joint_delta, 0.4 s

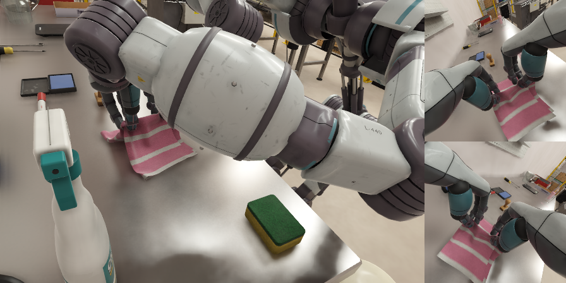R joints 149 10 -115 105 -94 96 -25, 698 59 84, 16 5 -99, 45 -89 3, 0, tips 23 51 151, 30 70 154, 6 69 153. L joints 108 37 -64 83 106 -80 -33, 781 83 84, -17 -5 -98, -18 98 -1, 0, tips 23 -51 151, 30 -71 155, 6 -69 152. Torso joints 362. Camera 880 581 404, -43 -69 -58, -88 46 11

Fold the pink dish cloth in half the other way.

R513499519508523514511500t500510496i500490497m500497498 L511510506521506480515501t500490497i500510496m500501499
